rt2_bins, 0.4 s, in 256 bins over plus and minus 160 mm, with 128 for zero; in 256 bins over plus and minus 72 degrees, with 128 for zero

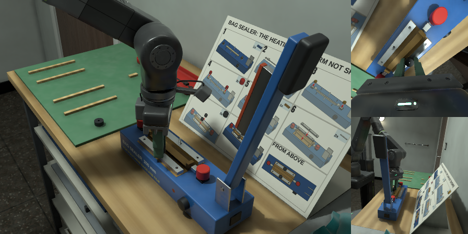R 272 505 79, -1 0 -100, 79 -61 0, 23. Base. Camera 816 198 571, -70 45 -55, 53 85 1

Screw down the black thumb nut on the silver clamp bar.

0 128 128 128 128 128 52 254 128 128 128
